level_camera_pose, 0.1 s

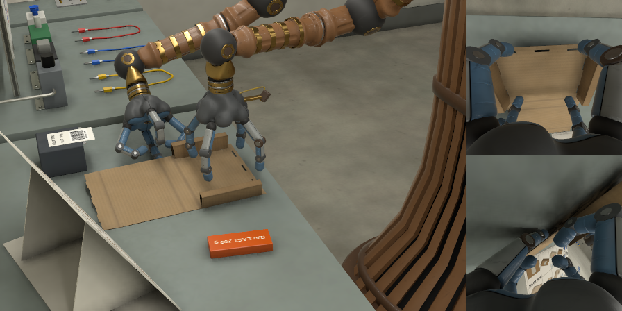R -218 832 1529, 30 67 -68, 27 -74 -61, 15, tips 0 -1 179, 34 0 132, 0 34 132, -34 0 132. L -52 794 1461, 0 100 0, 90 0 -44, 158, tips 0 91 179, 85 0 179, 0 -86 179, -86 0 179. Base. Camera 847, -2 47 88, 100 4 0
R445708632530567432527426439015t500500500i500500500m500500500r500500500 L487698615500600500590500456158t500500500i500500500m500500500r500500500 B500500500

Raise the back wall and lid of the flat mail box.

R446708632530567432527426439018t500497501i500500501m500500501 L487701616500600500590500457148t500492500i496500500m500503500r503500500
